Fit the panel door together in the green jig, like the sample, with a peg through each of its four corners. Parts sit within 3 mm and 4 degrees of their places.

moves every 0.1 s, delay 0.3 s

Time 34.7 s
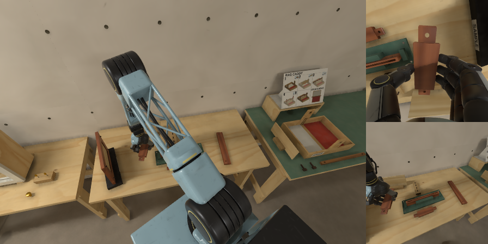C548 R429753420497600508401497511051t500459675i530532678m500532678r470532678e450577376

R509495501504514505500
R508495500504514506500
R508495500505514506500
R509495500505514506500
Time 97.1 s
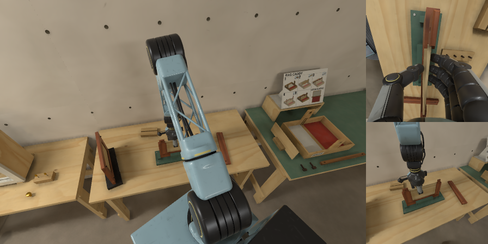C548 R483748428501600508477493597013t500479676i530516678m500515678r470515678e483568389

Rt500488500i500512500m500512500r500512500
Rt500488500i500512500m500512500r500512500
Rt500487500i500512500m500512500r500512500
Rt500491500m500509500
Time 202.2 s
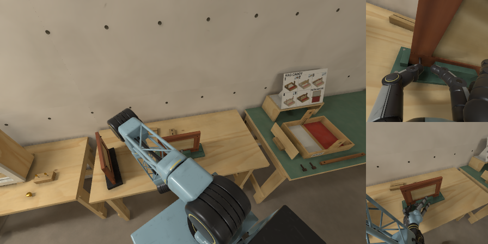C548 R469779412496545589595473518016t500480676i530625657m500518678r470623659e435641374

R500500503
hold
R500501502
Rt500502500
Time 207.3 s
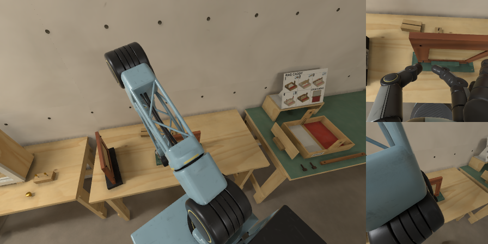C548 R472734404488578561598500519021t500477676i530625657m500521678r470623659e456567374

R501474523482499496500
R501479526483497496500
R501485529484495495500
R501491533485492495500
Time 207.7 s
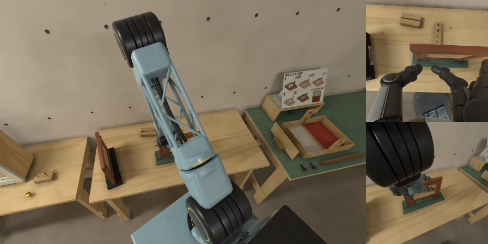C548 R472722409491589544598500520021t500477676i530625657m500521678r470623659e471545367

R500495536486490495500
R501499537487489495500
R501501538487489495500
R501504538487489496500e524525530
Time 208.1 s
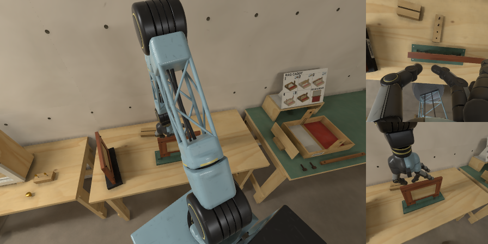C548 R472716420495597523596498526021t500477676i530625657m500521678r470623659e485539367

R501505538488489496500
R502509536488488495500
R500514533489488495500
R499521531491487494500e497542528
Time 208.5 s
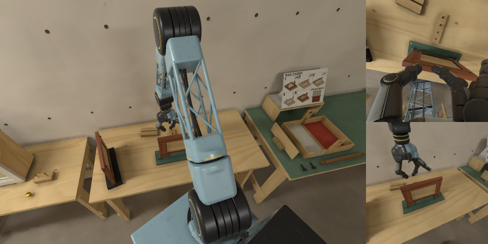C548 R473716434500600504591498542021t500477676i530625657m500521678r470623659e495546378

R501525530493486493500
R502529528494486493500
R500531527494486493500
R500532527493486493500
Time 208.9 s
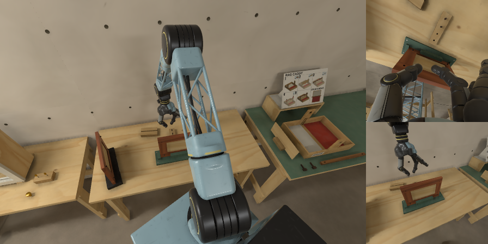C548 R474721448508599489582499557021t500477676i530625657m500521678r470623659e497562390

R500532528493486493500
R501534525494486493500
R500535522495486494500
R499537519497488495500
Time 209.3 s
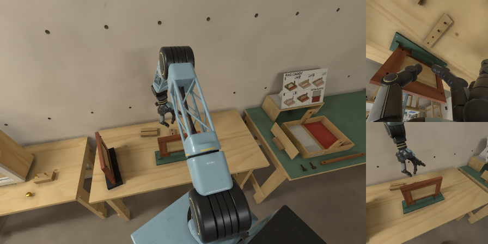C548 R474734460521596482569499573021t500477676i530625657m500521678r470623659e491584399

R498539517498490495500
R498541515499490495500e489557502
R498542513499490495500
R499543511499492496500
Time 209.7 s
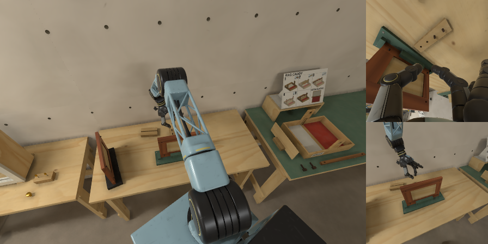C548 R475748469533592478554501584021t500477676i530625657m500521678r470623659e485608403

R500542508500494497500
R501535505
R501524502501498500500
R500512500
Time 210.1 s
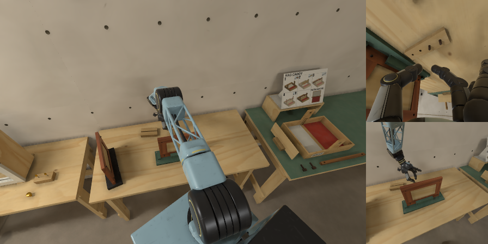C548 R474765475541589480543501590021t500477676i530625657m500521678r470623659e481634403

hold
R499499501501500500500
hold
R500500500
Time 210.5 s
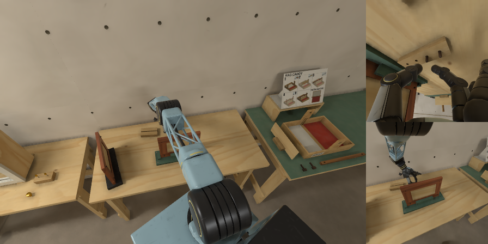C548 R475776476543588481540500592021t500477676i530625657m500521678r470623659e480648401

hold
hold
hold
hold
R501502499
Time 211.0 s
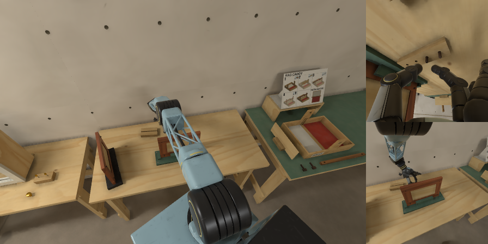C548 R475776476543588482540500592021t500477676i530625657m500521678r470623659e480648401

R502504499
R502506499
R501506500
R500506500
R500506500
R500506499
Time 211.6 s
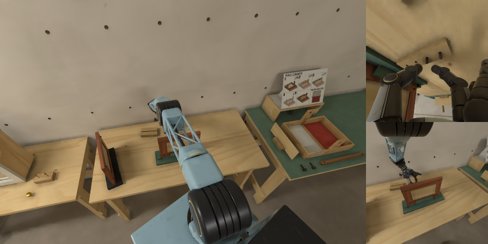C548 R475777476543588482540500592021t500477676i530625657m500521678r470623659e480649401

R500505500
R500504500
R500504500
R500504500
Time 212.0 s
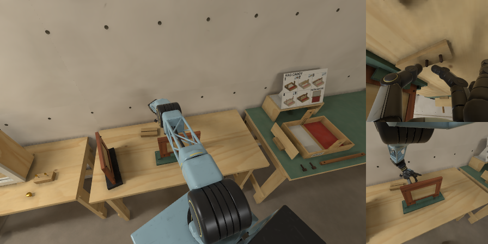C548 R475780476543588482540500592021t500477676i530625657m500521678r470623659e480652400

R500503500
R500502500
hold
hold
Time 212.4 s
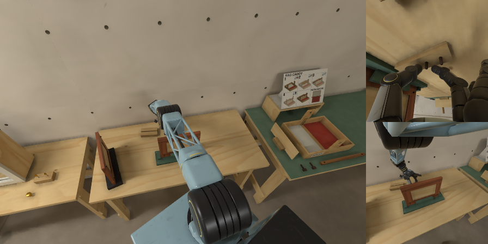C548 R475782476543588482540500592021t500477676i530625657m500521678r470623659e480655400

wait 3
Rt500504500m500496500r500502498
Rt500505500m500495500
Rt500505500m500495500
Rt500506500m500494500
Rt500505500m500494500
